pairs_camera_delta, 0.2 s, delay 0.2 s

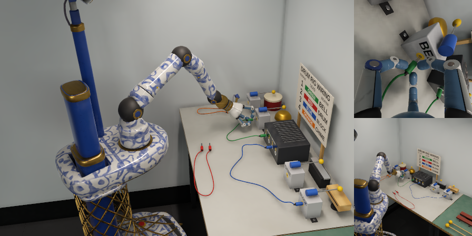R 396 10 2107, 81 46 35, 35 9 -93, 22, tips 0 -20 132, 16 9 131, -17 10 132. Base. Camera 1188, -6 -85 -53

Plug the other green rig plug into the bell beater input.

position x=+0 y=+1 z=+2 rotation rx=+1.6 ry=+6.9 rz=-14.0 grip=+6 thumb thumb_x=+0 thumb_y=-2 thumb_z=+0 index index_x=+2 index_y=+1 index_z=+1 middle middle_x=-2 middle_y=+0 middle_z=+0 | base forward=+0 left=+0 turn_left=+0.0
